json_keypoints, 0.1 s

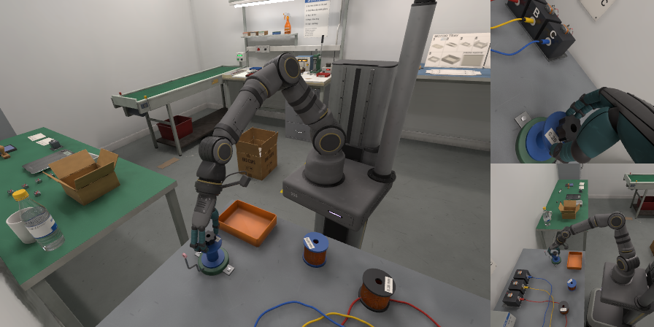R 553 -29 86, -3 -1 -100, 95 33 -3, 42, tips 13 11 104, 19 66 105, 6 66 105. Base. Camera 758 351 539, -58 -64 -51, -70 71 -8
{"arm": {"points": [555.7, -27.6, 206.4, 523.4, -38.9, 87.3, 581.8, -18.7, 85.6], "thumb": [13.0, 11.4, 104.4], "index": [19.5, 65.8, 105.1], "middle": [5.8, 65.8, 104.9]}, "base": [0.0, 0.0, 0.000]}

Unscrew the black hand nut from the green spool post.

{"arm": {"points": [553.9, -30.8, 210.4, 523.1, -23.5, 90.7, 583.0, -36.8, 90.2], "thumb": [12.7, 11.7, 104.6], "index": [19.3, 65.7, 105.1], "middle": [5.7, 66.0, 105.0]}, "base": [-0.3, -0.1, 0.000]}
